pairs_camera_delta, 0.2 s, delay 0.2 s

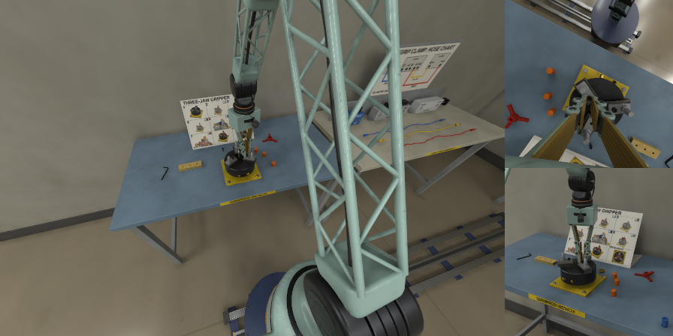R -35 -87 883, 0 67 75, -83 41 -37, 12. Camera 745, 0 -67 -74

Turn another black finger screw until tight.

position x=-1 y=+1 z=-1 rotation rx=-0.1 ry=-4.6 rz=-5.5 grip=+15
